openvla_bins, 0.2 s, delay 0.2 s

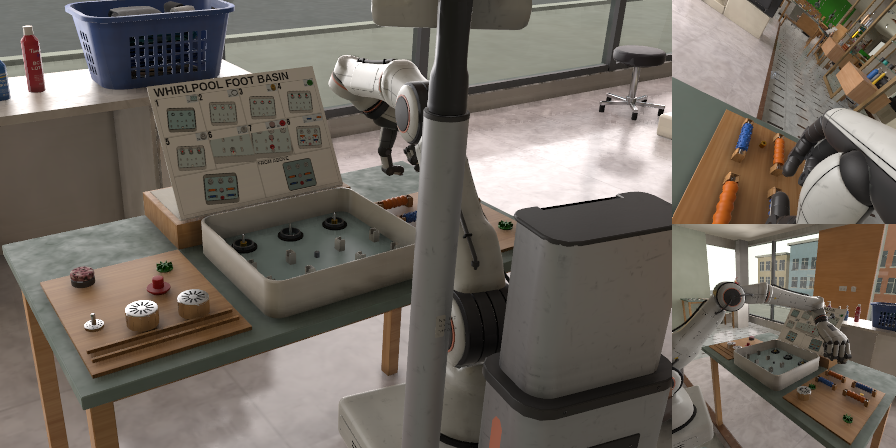R 173 -117 1807, 7 90 44, 95 -19 24, 11, tips 25 44 155, 25 90 157, 9 62 105, -14 58 93, -31 56 82. Base. Camera 754, 2 -91 -42

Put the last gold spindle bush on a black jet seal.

159 132 148 128 108 118 22 128 128 128 128 128 128 128 128 128 128 128 128 129 127 128 128 128 128
